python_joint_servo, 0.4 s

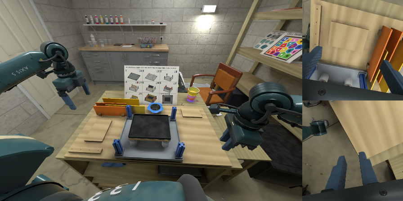R joints 86 49 -80 122 -90 96 -18, 379 -169 182, 2 1 -100, 100 1 2, 24. L joints 73 86 -57 104 -87 106 -57, 371 466 239, 0 -1 -100, 97 26 0, 106. Torso joints 410. Base. Head 18 38. Camera 111 27 530, 75 25 -62, 31 -95 0
right.servo_j([1.502, 0.857, -1.402, 2.132, -1.564, 1.673, -0.314])
right.gripper.move(0.024)
left.servo_j([1.280, 1.500, -1.000, 1.811, -1.513, 1.844, -0.996])
left.gripper.move(0.106)
torso.move(0.410)
base.move(0.000, 0.000, 0.000)
head.move(0.317, 0.664)

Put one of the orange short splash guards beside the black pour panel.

right.servo_j([1.343, 1.112, -1.274, 2.166, -1.494, 1.304, -0.495])
right.gripper.move(0.077)
left.servo_j([1.218, 1.371, -1.045, 1.627, -1.622, 1.753, -1.076])
left.gripper.move(0.052)
